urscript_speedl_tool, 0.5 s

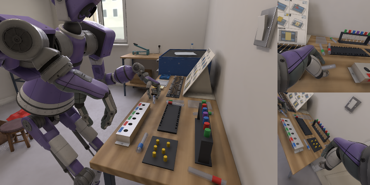R -110 206 332, 0 100 0, 98 0 19, 19, tips 15 30 125, 21 64 125, 4 64 125, -12 64 122. L 83 366 844, -7 77 -64, -99 0 10, 14, tips 15 -26 124, 15 -67 125, 6 -44 74, -10 -40 66. Base. Camera 1190, -1 37 93, 100 2 0

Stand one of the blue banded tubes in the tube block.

speedl(in_tool([0.000, 0.000, 0.000, 0.00, 0.00, 0.00]), a=5) # right
rq_move(203) # right
set_thumb([0.000, 0.000, 0.000]) # right
set_index([0.000, 0.000, 0.000]) # right
set_middle([0.000, 0.000, 0.000]) # right
set_ring([0.000, 0.000, 0.000]) # right
speedl(in_tool([-0.011, 0.000, 0.013, 0.00, -0.01, 0.00]), a=5) # left
rq_move(219) # left
set_thumb([0.000, -0.003, 0.000]) # left
set_index([0.000, 0.002, 0.000]) # left
set_middle([0.000, 0.000, 0.000]) # left
set_ring([0.000, 0.000, 0.000]) # left
set_base([0.000, 0.000, 0.000])
